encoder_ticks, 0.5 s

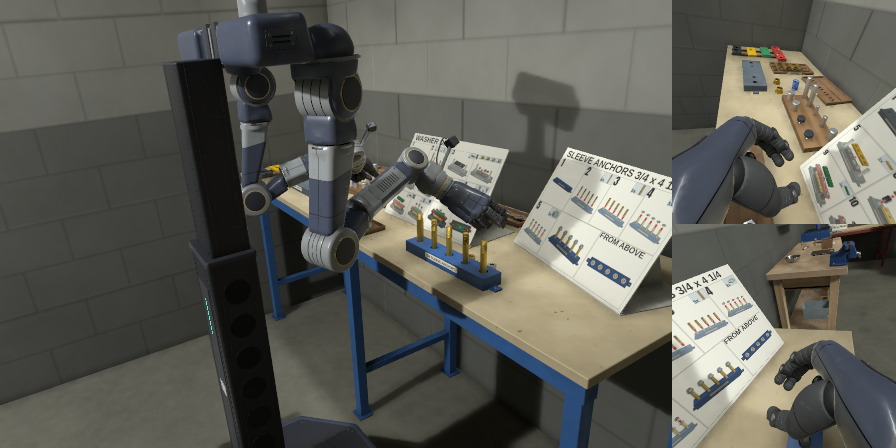R joints -24 -3 6 109 130 81 -57, 471 -260 170, 71 -3 -71, -5 -100 0, 27, tips 15 26 125, 23 67 125, 7 68 126, -10 40 66, -22 39 60. L joints -6 -3 -10 109 130 80 -57, 468 257 171, 71 3 -70, 5 -100 0, 26, tips 15 -26 124, 24 -67 125, 6 -67 125, -10 -40 66, -21 -39 59. Torso joints 745. Base. Camera -347 -1033 595, 43 83 -35, 87 -48 -8
1781,2017,2119,3284,3529,2968,1394,27,15,26,125,23,67,125,7,68,126,-10,40,66,-22,39,60,1978,2009,1931,3288,3522,2958,1394,26,15,-26,124,24,-67,125,6,-67,125,-10,-40,66,-21,-39,59,745,0,0,2048

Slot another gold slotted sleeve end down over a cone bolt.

1780,2017,2119,3283,3528,2969,1395,27,15,26,125,23,68,125,7,68,126,-10,40,66,-21,39,60,1978,2009,1932,3289,3523,2957,1393,26,15,-26,124,24,-67,124,6,-67,124,-10,-40,66,-21,-39,59,745,5,133,2049
